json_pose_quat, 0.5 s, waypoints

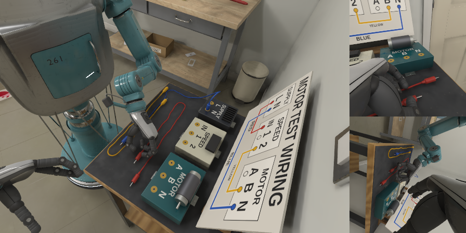R 520 -256 146, 81 30 -50, -35 94 0, 96, tips 15 -12 123, 21 106 124, 4 106 125. L 510 -36 23, 15 -57 -81, -97 -25 0, 10, tips 18 -29 106, 17 -65 108, 6 -44 74. Base. Camera 764 -210 579, -38 51 -77, 75 66 7
{"right": {"position": [0.520, -0.256, 0.146], "rotation": [0.492, -0.155, 0.852, 0.088], "gripper": 0.096, "thumb": [0.015, -0.012, 0.123], "index": [0.021, 0.106, 0.124], "middle": [0.004, 0.106, 0.125]}, "left": {"position": [0.510, -0.036, 0.023], "rotation": [0.189, 0.750, -0.584, 0.245], "gripper": 0.010, "thumb": [0.018, -0.029, 0.106], "index": [0.017, -0.065, 0.108], "middle": [0.006, -0.044, 0.074]}, "base": [0.000, 0.000, 0.000]}

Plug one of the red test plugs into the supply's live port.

{"right": {"position": [0.521, -0.256, 0.146]}, "left": {"position": [0.512, -0.035, -0.001], "gripper": 0.011, "thumb": [0.018, -0.028, 0.106], "index": [0.018, -0.065, 0.108], "middle": [0.006, -0.043, 0.074]}}
